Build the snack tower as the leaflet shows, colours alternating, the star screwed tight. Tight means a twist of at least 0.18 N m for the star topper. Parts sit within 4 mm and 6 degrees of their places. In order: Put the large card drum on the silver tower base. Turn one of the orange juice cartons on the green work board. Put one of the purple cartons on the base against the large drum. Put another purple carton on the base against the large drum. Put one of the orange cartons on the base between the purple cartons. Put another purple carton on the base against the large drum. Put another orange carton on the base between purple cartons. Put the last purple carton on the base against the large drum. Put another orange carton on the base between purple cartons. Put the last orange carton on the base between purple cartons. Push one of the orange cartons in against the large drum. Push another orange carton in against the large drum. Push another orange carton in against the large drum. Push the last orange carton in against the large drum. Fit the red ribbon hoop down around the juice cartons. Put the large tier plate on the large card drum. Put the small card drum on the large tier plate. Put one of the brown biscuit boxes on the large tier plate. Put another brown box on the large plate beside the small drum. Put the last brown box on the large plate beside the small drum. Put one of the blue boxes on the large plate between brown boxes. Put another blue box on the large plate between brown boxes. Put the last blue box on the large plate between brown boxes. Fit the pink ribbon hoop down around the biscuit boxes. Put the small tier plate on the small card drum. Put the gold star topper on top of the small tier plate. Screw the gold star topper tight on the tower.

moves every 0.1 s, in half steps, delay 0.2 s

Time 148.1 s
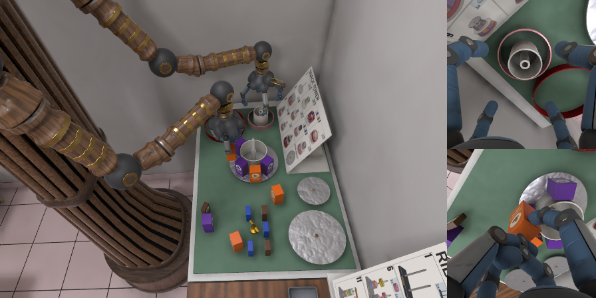C553 R483748445500600498600500497000t500520647i531498681m500476608r470502681e411681372 L523765519500600500512500401136t500578678i578500679m500422679r422500679e425675487

R502502511
hold
hold
R497498497503500500500
hold
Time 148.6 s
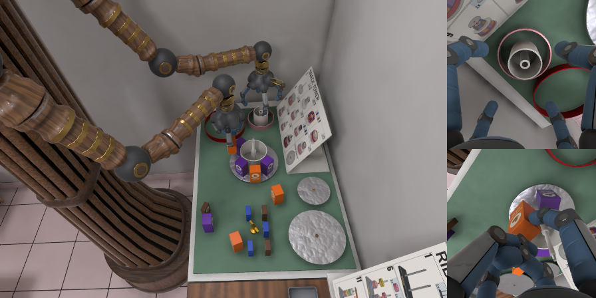C553 R484749451500600499600500500000t500520649i531498681m500476608r470502681e414679374 L523765519500600500512500401136t500578678i578500679m500422679r422500679e425675487

R497500497
R496512495502504499500
R495528494500508497500
R496552495500512497500
R497572497502514499500
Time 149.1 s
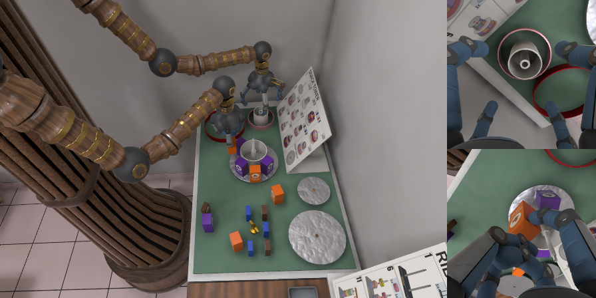C553 R484751451500600500600500498000t500520648i531498681m500476608r470502681e412680374 L523765519500600500512500401136t500578678i578500679m500422679r422500679e425675487

R497574497502510499500
R497566497
R500550497
R499532498
R499516498
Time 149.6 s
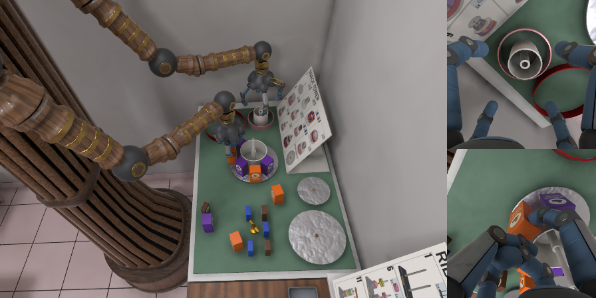C553 R483770450500600500600500490000t500520649i531498681m500475608r470502681e412680376 L523765519500600500512500401136t500578678i578500679m500422679r422500679e425675487

R497508497
R497502497
hold
hold
Ri503500500r494500500
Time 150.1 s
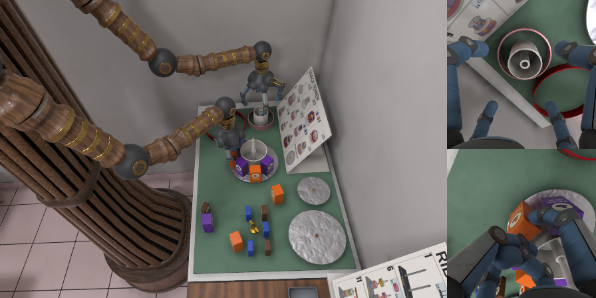C553 R483774451501600501600499490000t500520648i531498681m500476608r470502680e412680376 L523764519500600500512500401136t500578678i578500679m500422679r422500679e425675487

Rt500508491i506500500r492500500
Rt500508491i507500500r493500499
R497500497i506501501r494500500
Ri502501500r499499500
R499498498t500508489i499502499r500499500
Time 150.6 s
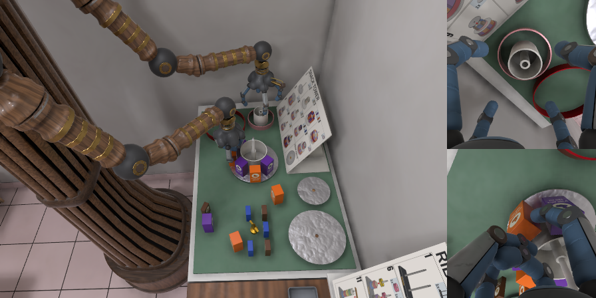C553 R483774450501600501600499490000t500520649i537498681m500476608r463502680e412680376 L523765519500600500512500401136t500578678i578500679m500422679r422500679e425675487

Rt500508489i499501498
Ri500501498r501499499
hold
Rt500508491
Rt500508491
Rt500508491
L497494497
R496494498r499500500 L497482497
R496486498t500508489 L496464498
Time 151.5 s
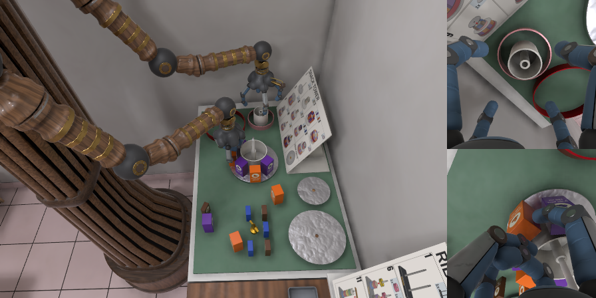C553 R484774450501600501600499490000t500520649i537500679m500476608r463500679e412680376 L523764519500600500512500401136t500578678i578500679m500422679r422500679e425675487

R495472491t500508489 L497438497
R491458481 L496416495
R482446455 L496416495
R471444422500498500500t500508491 L499430496501500502500
R464448404498496501500 L499450496
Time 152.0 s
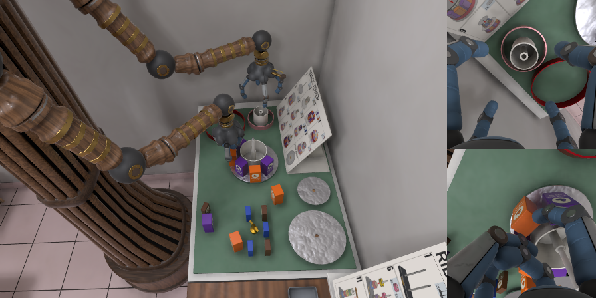C553 R482765446501600501600499490000t500520648i537500679m500476608r463500679e406682372 L523748519501600500512500401136t500578678i578500679m500422679r422500679e422676486

R460454397498496501500t500508491 L497468497
R457460394497496500500 L499484498
R457466394496496501500
R462470393496496501500t500508489
R465474393496496501500t500508489
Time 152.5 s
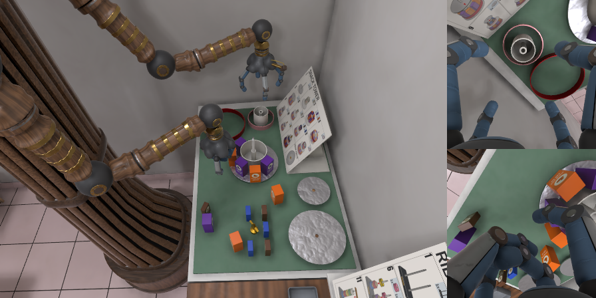C553 R472753418501600502600499494000t500520649i537500679m500476608r462500679e377688369 L523740518500600500512500401136t500578678i578500679m500422679r422500679e423676485

R463478391496496501500
R462480390497496503500e446496521
R463482394497496503500
R467486401t500508491
R470490417496498501500t500508491
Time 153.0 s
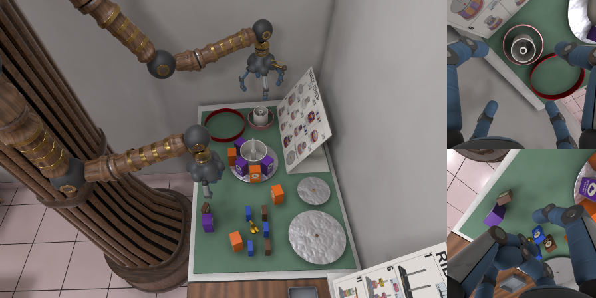C553 R463746388501600502600499498000t500520648i537500679m500476608r462500679e359688375 L523740518500600500512500401136t500578678i578500679m500422679r422500679e424675485

R473492433497498503500
R480496453
R489498472t500508489
R495498488t500508489
L497498500
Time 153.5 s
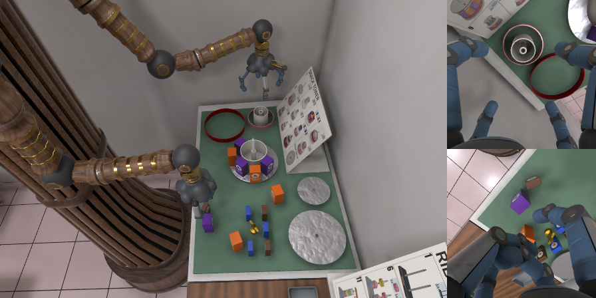C553 R457744373500600501600500499000t500520648i537500679m500476608r462500679e353687376 L523740518500600501512501401136t500578678i578500679m500422679r422500679e424675485

hold
Rt500508491
R499500498
R499508498t500508491e503510500 L499506498e505506496
R499522498e503524500 L499522498e505520496
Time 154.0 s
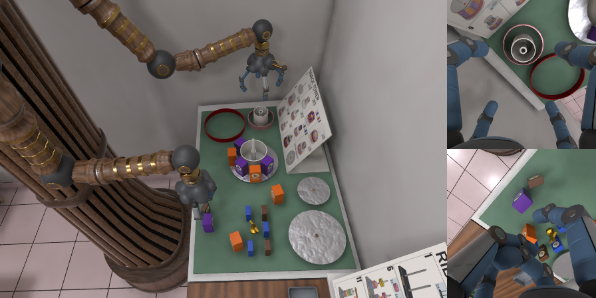C553 R457744372500600500600500499000t500520649i537500679m500476608r462500679e353687376 L523740519500600501512501401136t500578678i578500679m500422679r422500679e424675485

R497536500e503536500 L497536500e504534499
R499548498t500508489e502542499 L497546500e503540500
R499550498t500508489e502542499 L497548500e503540500
R497544500e502540499 L497544500e503538500
R496538498e503540497 L497538500e503538500
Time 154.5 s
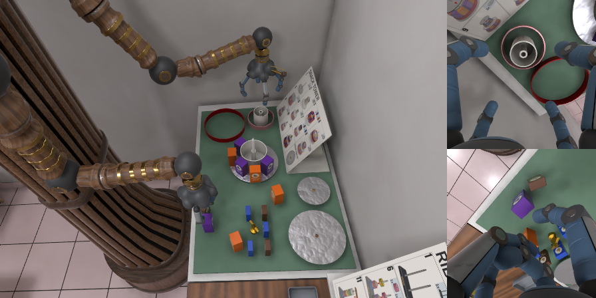C553 R457755372500600500600500499000t500520648i537500679m500476608r462500679e353696377 L523751519500600501512501401136t500578678i578500679m500422679r422500679e424685485

R497536497t500508491e503542497 L496536498e503538500
R499536498e504542499 L497536497e503538500
R497538500t500508491e504542499 L499536498e506538500
R497532500e505542496 L498528501e506538500
R499516498e505530496 L497514500e504526499
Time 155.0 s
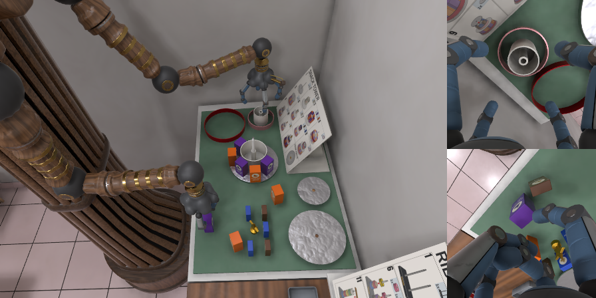C553 R457766372500600500600500499000t500520650i537500679m500476608r462500679e353707377 L523762518500600501512501401136t500578678i578500679m500422679r422500679e424696485

Rt500508489
Rt500508489 L499498498
hold
hold
R500502500
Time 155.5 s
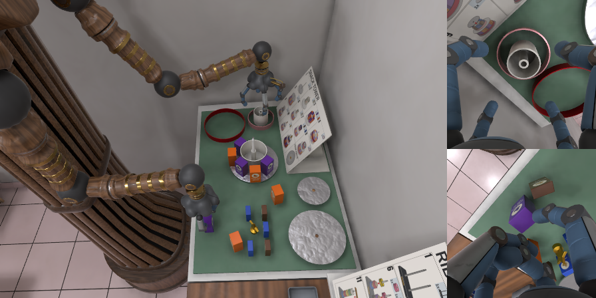C553 R457768372500600500600500499000t500520648i537500679m500476608r462500679e353711376 L523764518500600501512501401136t500578678i578500679m500422679r422500679e424699485

R500510500500498500500t500508491
R498518501t500508491
R498528501
R498532501500498497500
R500528500t500508489
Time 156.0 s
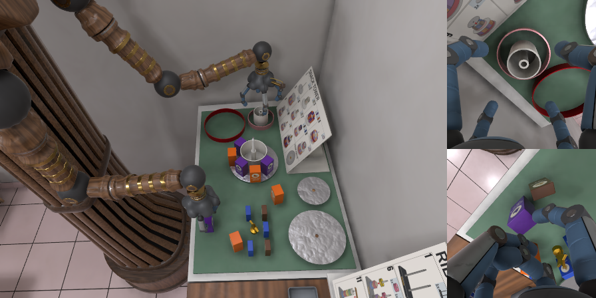C553 R457772372499600500600501500000t500520649i537500679m500476608r462500679e353711376 L523764519500600501512501401136t500578678i578500679m500422679r422500679e424699485

R499520498t500508489
R499510498500500500500
R499506498
Rt500508491
hold
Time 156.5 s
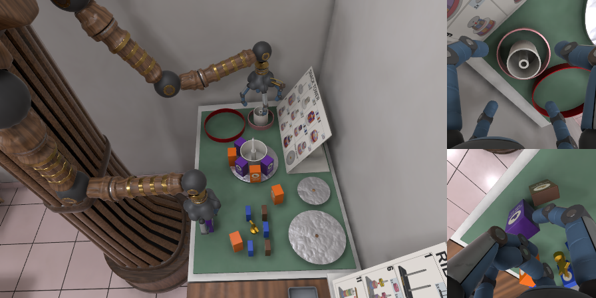C553 R457777372500600500600500501000t500520648i537500679m500476608r462500679e353711376 L523764518500600501512501401136t500578678i578500679m500422679r422500679e424699485

Rt500508491
hold
Ri492500501r508500501
Rt500508489
Rt500508489i491500500r509500500
Ri491501498
Ri487501496r508499497
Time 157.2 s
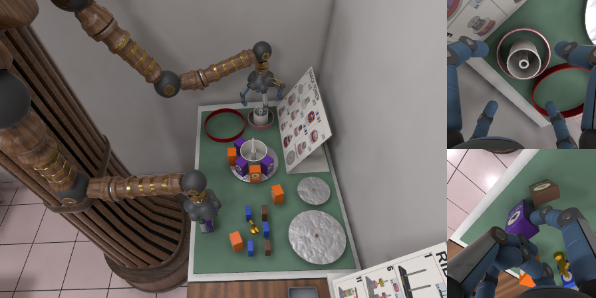C553 R458777372500600500600500501000t500520648i532500680m500476608r468500680e353711376 L523764519500600501512501401136t500578678i578500679m500422679r422500679e424699485

Rt500508491i486501495r512499496
Ri485501493r516499493
Rt500508491i484501493r516499493
Ri484500493r516499493
hold
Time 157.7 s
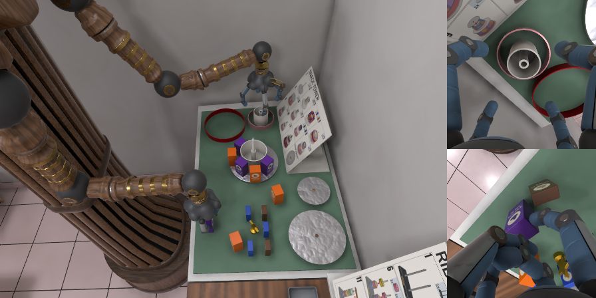C553 R458777372500600500600500501000t500520650i530501680m500476607r469500681e353711376 L523764519500600501512501401136t500578678i578500679m500422679r422500679e424699485

hold
R497496500
R497490500
R497480500
R499468498
R499460498
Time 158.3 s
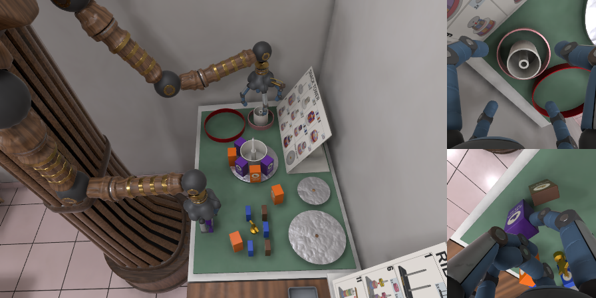C553 R457776372500600500600500501000t500520649i530501680m500476608r469499681e353711376 L523764518500600501512501401136t500578678i578500679m500422679r422500679e424699485

R499460498
R497470500
R497480500
R499488498
hold
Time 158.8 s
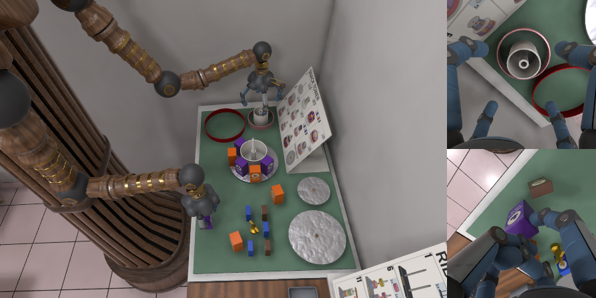C553 R457767372501600500600499501000t500520649i530500680m500476608r469499681e353711376 L523764518500600501512501401136t500578678i578500679m500422679r422500679e424699485

hold
hold
R497496500
R497490500
R497478500
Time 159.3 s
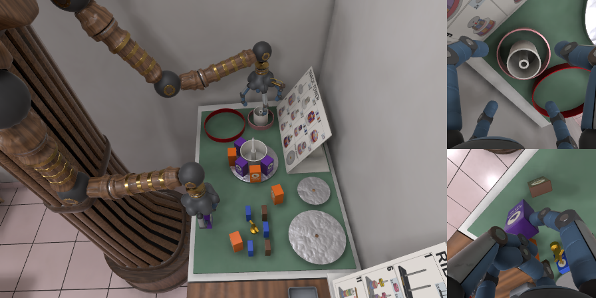C553 R457766372500600500600500501000t500520650i530500680m500476608r469499681e354711376 L523764518500600501512501401136t500578678i578500679m500422679r422500679e424699485

R497468500
R499462498
R499462498
R499468498
R499478498
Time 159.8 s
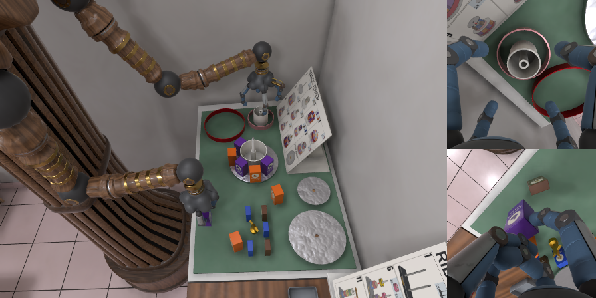C553 R457759372501600500600499501000t500520649i530500680m500476608r469499681e355711375 L523764519500600501512501401136t500578678i578500679m500422679r422500679e424699485

R499488498
hold
R497498500
hold
R501498502
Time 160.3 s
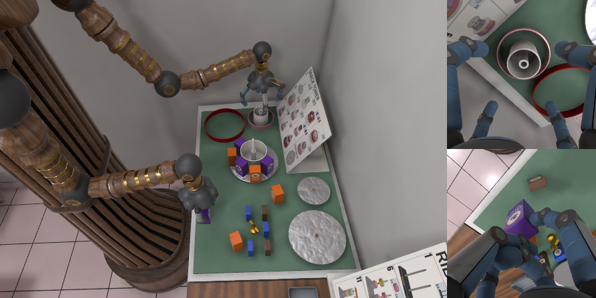C553 R457755372500600500600500501000t500520650i530500680m500476607r469499681e356711375 L523764518500600501512501401136t500578678i578500679m500422679r422500679e424699485

R515498505500498500500
R533496514500494500500
R563494527500488500500
R590490538500484500500
R601482552500480500500
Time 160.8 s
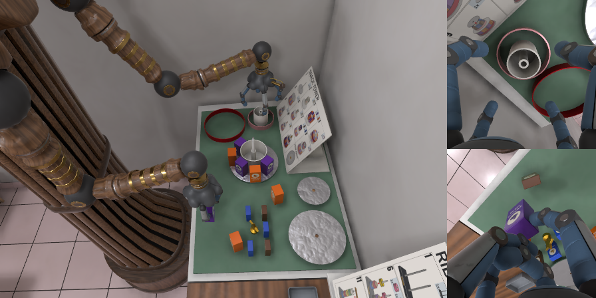C553 R465755376500600500600500506000t500520649i530500680m500476608r469499681e365712371 L523764519500600501512501401136t500578678i578500679m500422679r422500679e424699485

R602476562502478499500
R598474569502478499500
R593474576502476499500
R588476582503476497500
R582480588503474497500e617460493
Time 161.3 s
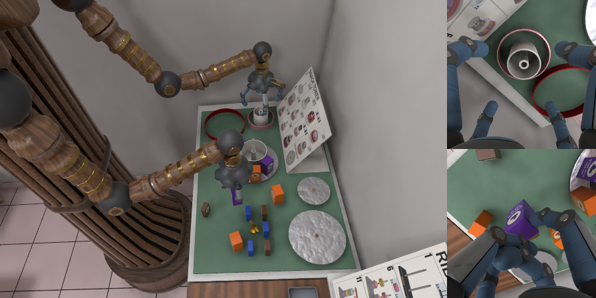C553 R494750394499600499597501526000t500520650i530500680m500476607r469499681e399709363 L523764518500600501512501401136t500578678i578500679m500422679r422500679e424699485

R573484596504474499500
R566488599504474499500
R554490607503474497500
R546492614503476497500
R536494617503476497500
